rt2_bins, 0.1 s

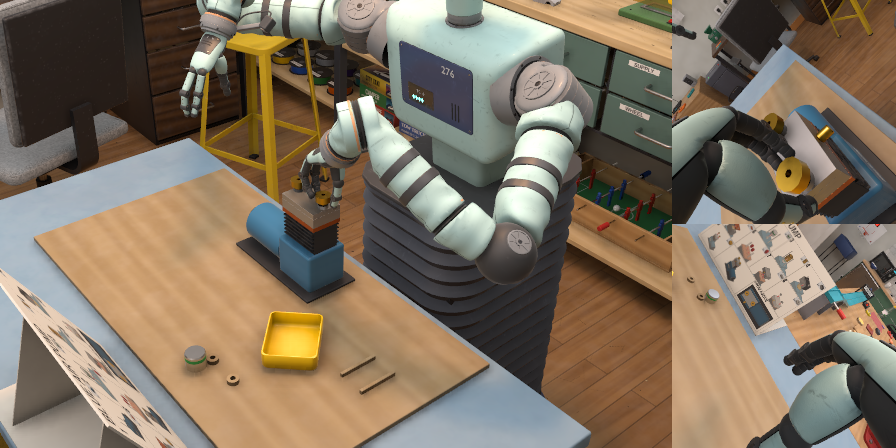R 459 -209 1102, 0 0 -100, 94 34 0, 81, tips 13 -10 103, 18 89 104, 3 90 105. L 401 44 1004, 0 0 -100, -3 100 0, 35, tips 12 -16 104, 18 -64 105, 3 -62 105. Base. Camera 1161 1010 1767, -53 -65 -55, -78 63 1

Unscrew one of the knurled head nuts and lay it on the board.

0 128 128 128 128 128 128 0 128 128 128 128 128 128 128 128 128 129 128 128 128 128 83 155 128 125 128 128 130 128 128 130 128 128 128 128
